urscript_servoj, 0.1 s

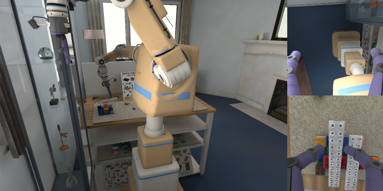R joints 101 79 -122 95 -79 1 11, 231 -553 140, -19 -3 -98, -8 100 -2, 36, tips 0 -28 146, 0 24 146. L joints 154 -5 -144 65 -84 76 -140, 397 182 545, 4 0 -100, 0 -100 0, 126, tips 0 75 146, 0 -74 147. Torso joints 584. Base. Camera 262 804 641, -22 -91 -35, -97 24 -1
servoj([1.7599, 1.3779, -2.1327, 1.6607, -1.3811, 0.0190, 0.1918]) # right
rq_move(183) # right
set_thumb([0.000, -0.028, 0.146]) # right
set_index([0.000, 0.024, 0.146]) # right
servoj([2.6824, -0.0792, -2.5057, 1.1287, -1.4738, 1.3328, -2.4420]) # left
rq_move(0) # left
set_thumb([0.000, 0.075, 0.146]) # left
set_index([0.000, -0.074, 0.147]) # left
set_torso([0.584])
set_base([0.000, 0.000, 0.0000])

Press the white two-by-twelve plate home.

rq_move(179) # right
set_index([0.000, 0.027, 0.147]) # right
